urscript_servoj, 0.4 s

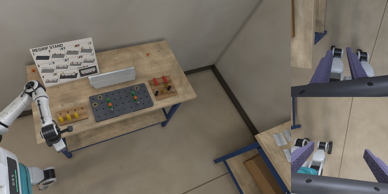R joints -16 132 40 105 -47 94 -142, 372 -292 294, 0 0 -100, 0 -100 0, 128. L joints 97 41 -77 123 104 -102 101, 342 140 153, 0 0 -100, 28 -96 0, 36. Torso joints 356. Base. Camera 527 -244 1328, 30 40 -87, 92 -36 15
servoj([-0.2874, 2.3053, 0.7032, 1.8285, -0.8171, 1.6424, -2.4857]) # right
rq_move(0) # right
servoj([1.6954, 0.7103, -1.3494, 2.1516, 1.8190, -1.7732, 1.7644]) # left
rq_move(184) # left
set_torso([0.356])
set_base([0.000, 0.000, 0.0000])

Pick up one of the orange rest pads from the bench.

servoj([1.6863, 0.8598, -1.3172, 2.2265, 1.8195, -1.7916, 1.6652]) # left
